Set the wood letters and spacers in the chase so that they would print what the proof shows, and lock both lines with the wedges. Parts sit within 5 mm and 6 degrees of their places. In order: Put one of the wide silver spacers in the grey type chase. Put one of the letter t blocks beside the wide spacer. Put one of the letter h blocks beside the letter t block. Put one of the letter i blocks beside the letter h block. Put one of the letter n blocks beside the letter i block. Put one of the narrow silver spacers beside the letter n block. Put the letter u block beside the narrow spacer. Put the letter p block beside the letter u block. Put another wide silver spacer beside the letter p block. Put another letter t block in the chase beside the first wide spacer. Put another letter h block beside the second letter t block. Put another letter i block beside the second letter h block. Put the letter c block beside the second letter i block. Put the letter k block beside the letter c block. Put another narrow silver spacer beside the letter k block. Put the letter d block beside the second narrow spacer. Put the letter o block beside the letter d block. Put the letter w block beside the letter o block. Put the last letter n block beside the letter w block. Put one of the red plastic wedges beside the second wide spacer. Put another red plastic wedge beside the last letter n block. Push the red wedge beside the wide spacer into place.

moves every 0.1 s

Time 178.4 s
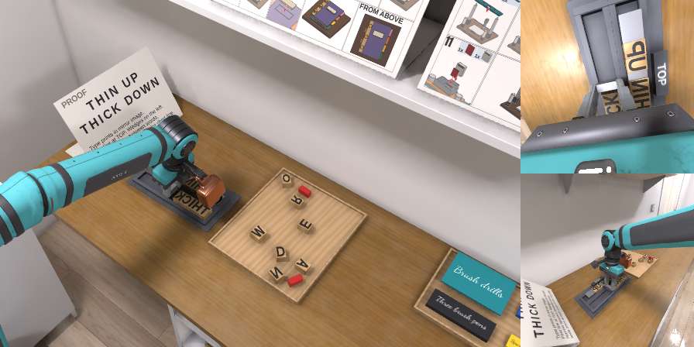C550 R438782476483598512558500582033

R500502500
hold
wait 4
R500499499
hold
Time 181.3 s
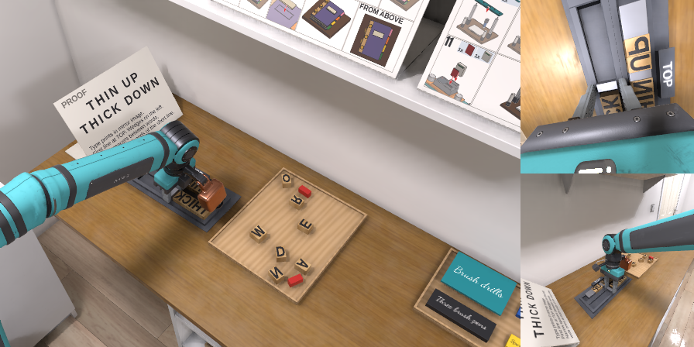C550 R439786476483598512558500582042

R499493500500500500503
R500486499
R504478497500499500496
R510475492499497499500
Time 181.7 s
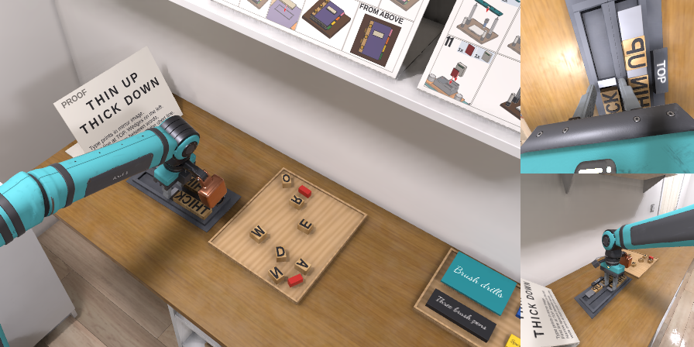C550 R440781476483598512557500582041

R522478485499494499504
R532482477499492498505
R538489471499491498500
R539492468498489497500
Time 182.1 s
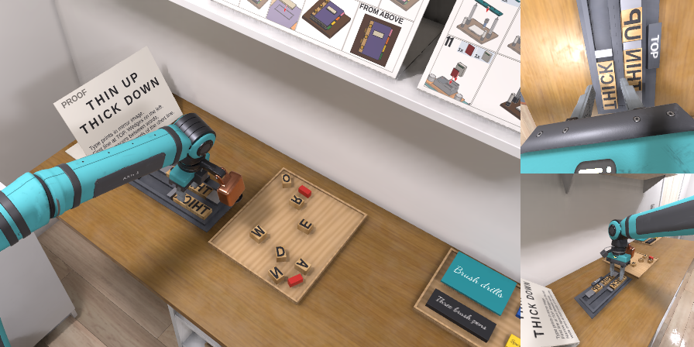C550 R452775467484598509548500588046

R541496469498488496500
R543499470498486496500
R543500470498485495500
R544500469498484495500
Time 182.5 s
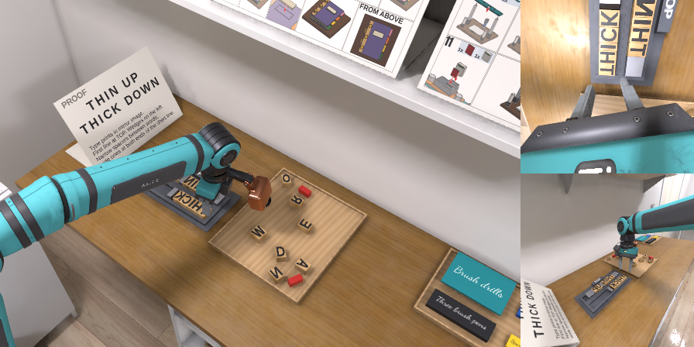C550 R469774456488599504531500595046

R543498469498484495500
R543499470498484495500
R542500472499484495500
R542499472499485495500
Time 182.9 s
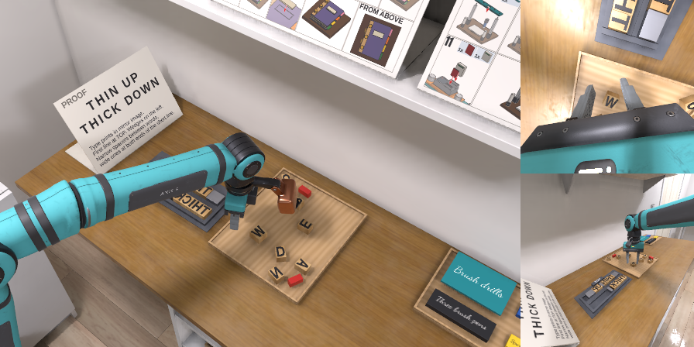C550 R486774445493600501510500599046

R542499472500487495500
R542500472500488496500
R542502472500490496500
R540504472499491497500
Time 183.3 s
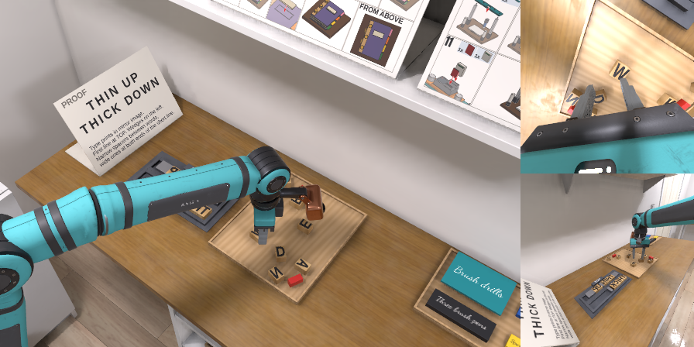C550 R502775435498600500495500600046

R535508475499493497500
R527512481500495498500
R516514489
R506515495500499499500
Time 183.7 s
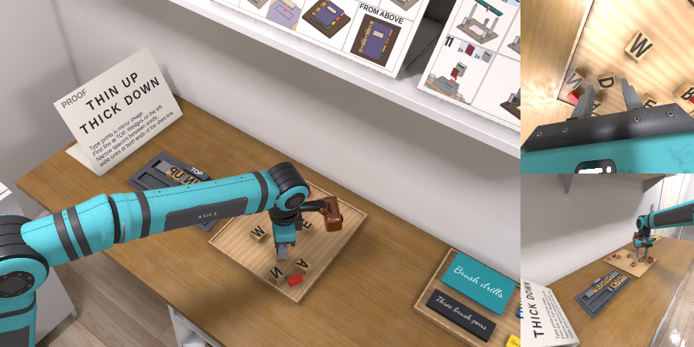C550 R512780429499600500489500599046

R500514499
R498512500
R498510500
R499507500
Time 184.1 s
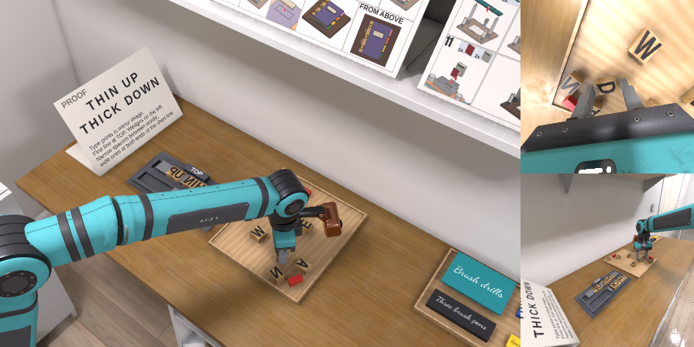C550 R512785429500600500489500599046

R498504500
hold
hold
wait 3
R499498499500500500495
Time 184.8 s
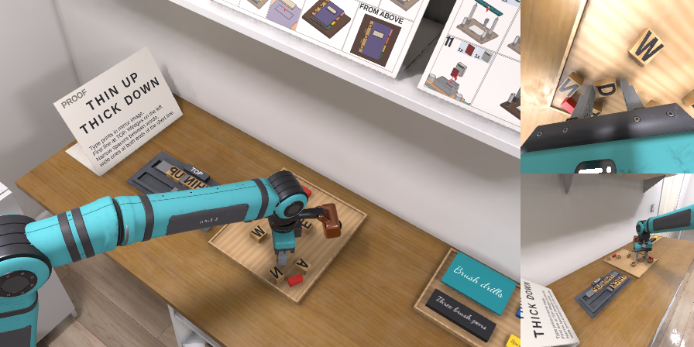C550 R512786429500600500489500599046

hold
R499498500500500500495
hold
R499499500500500500495
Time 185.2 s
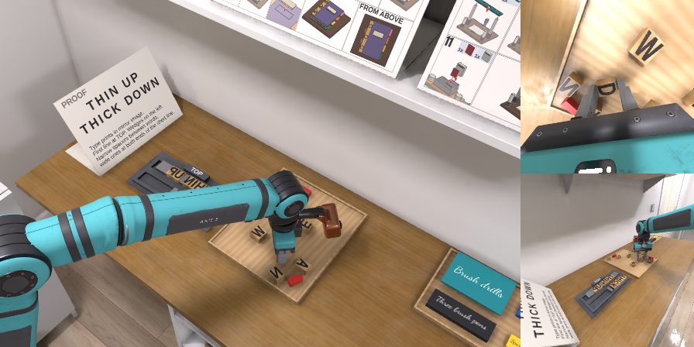C550 R512786429500600500489500599036

hold
R499498499500500500495
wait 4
R498499500
hold
hold
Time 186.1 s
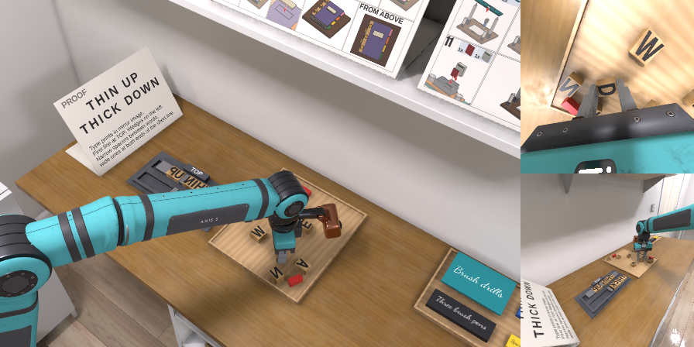C550 R512786429500600500489500599033

hold
R498492501
R498484501
R495476503500498499500
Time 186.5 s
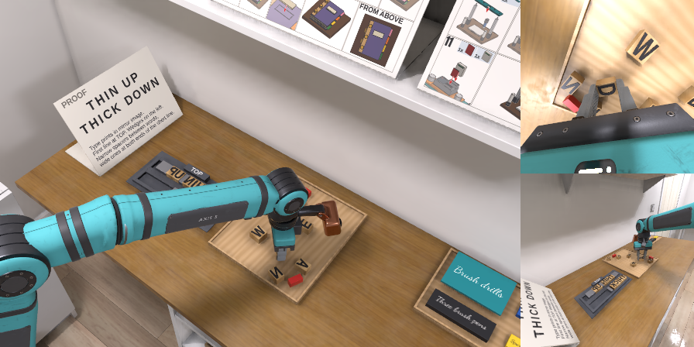C550 R512783429500600500489500599033

R492473505500495499500
R483476511500489500500
R477482515500484500500
R472489518500480500500
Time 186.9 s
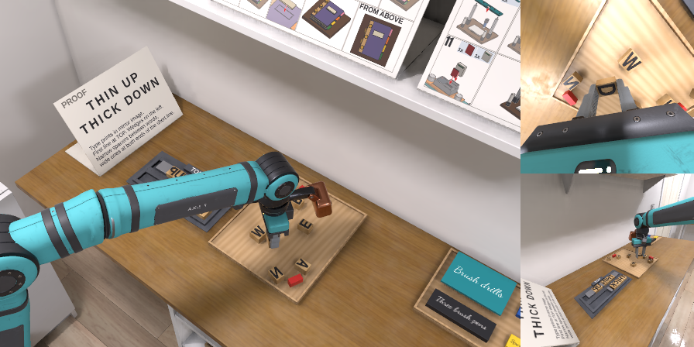C550 R505775433500600499473501596033

R471492519500480500500
R472496518501480501500
R473497517501480501500
R474498515501480500500
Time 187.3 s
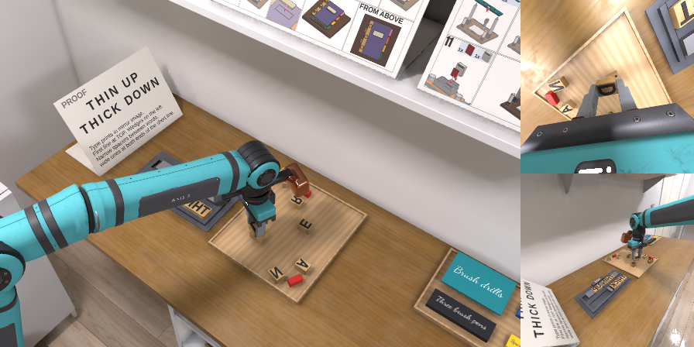C550 R495774440500600500448500585033

R475498514500480500500
R477498514500480500500
R479498514500480500500
R480498513500480500500
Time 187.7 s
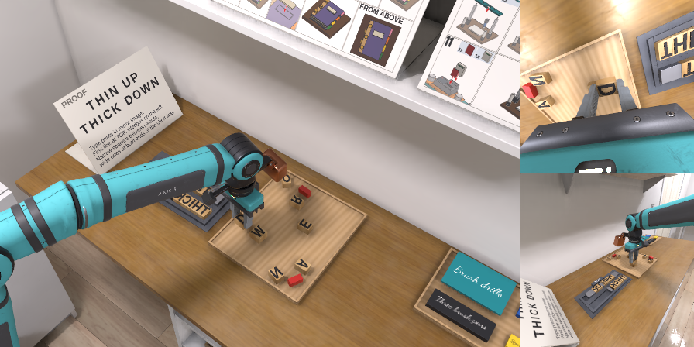C550 R486774445500600500427501568033

R480498512500480500500
R481498512501480500500
R482499511501480500500
R482499511500480501500
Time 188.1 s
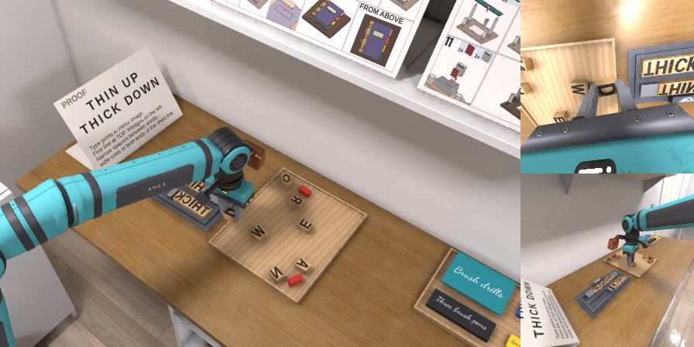C550 R480774450501600500411500546033

R482500511500480501500
R483499510500480500500
R482499510500480500500
R482498510500480500500
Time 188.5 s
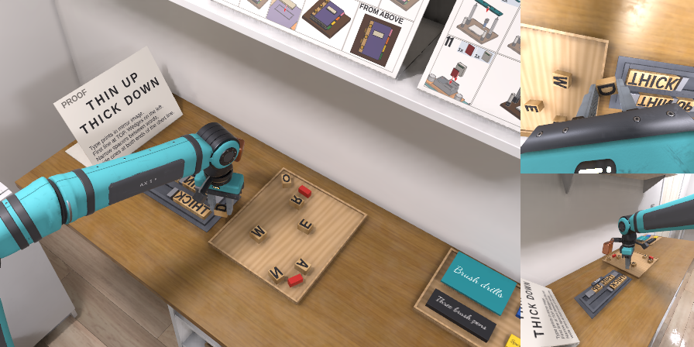C550 R473774454500600500402500521033

R482498511500480500500
R482498512501480500500
R482498512501480500500
R482499512500480501500
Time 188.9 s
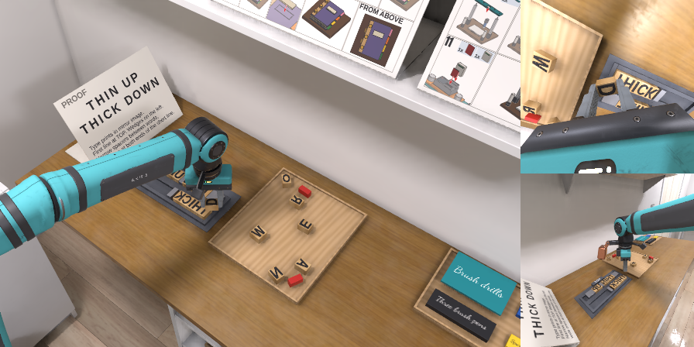C550 R466773458500600500400500494033

R481499512500480501500
R480500512500480500500
R479499512500480500500
R479498512500480500500
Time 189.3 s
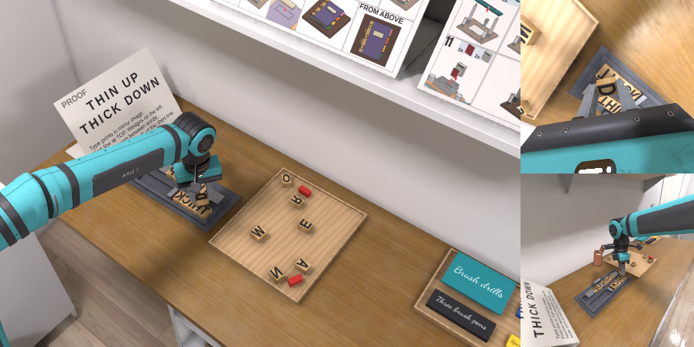C550 R459774463500600500405500468033

R478498514500480500500
R477499515501480500500
R475499516501480500500
R473500518500480501500
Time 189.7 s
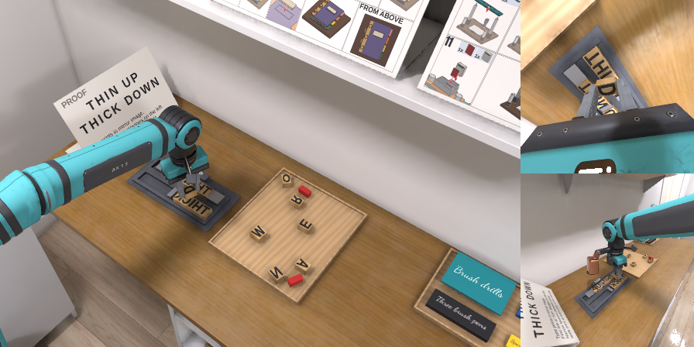C550 R450774468501600500418501443033

R469502520500480501500
R468505522500480501500
R468506522500480500500
R472510519500483500500
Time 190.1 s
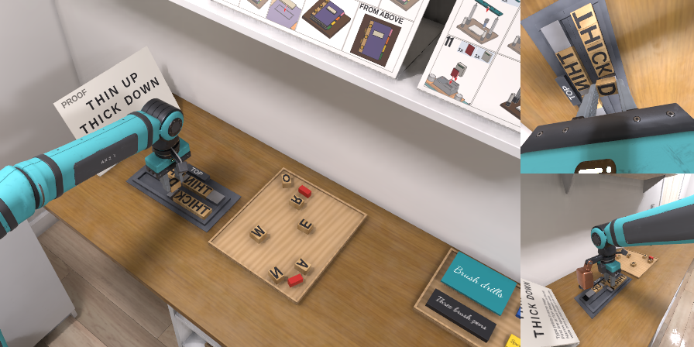C550 R438776477500600500435500424033

R478514514500487500500
R487516508
R494514503
R498509500
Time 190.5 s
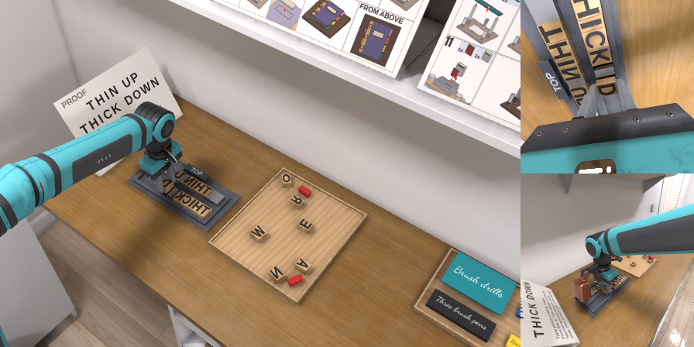C550 R434782480500600499442500419033

R499505499
hold
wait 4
R500499499
R501499498
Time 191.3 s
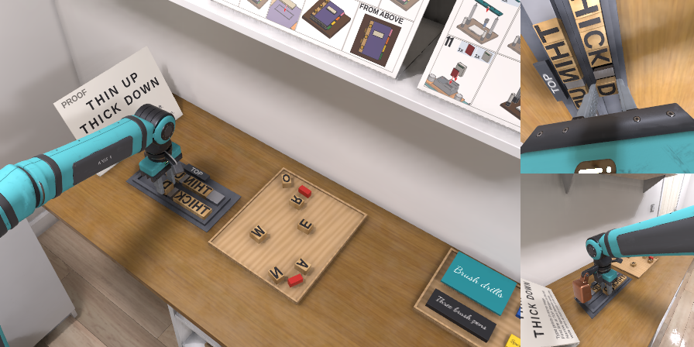C550 R433783480500600500442500419033

hold
R500499499
hold
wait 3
R499500499
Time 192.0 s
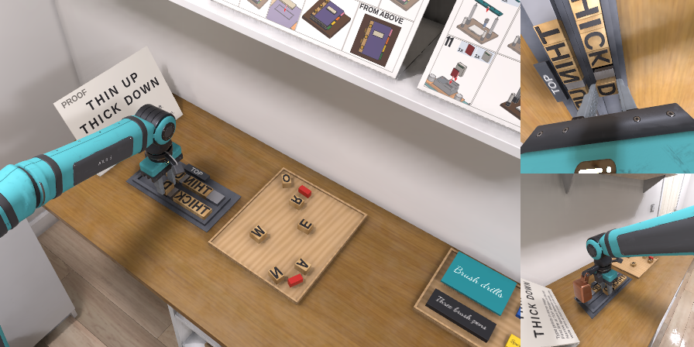C550 R434783479500600500442500419033

hold
R499500499
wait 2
R500499500
R500500500
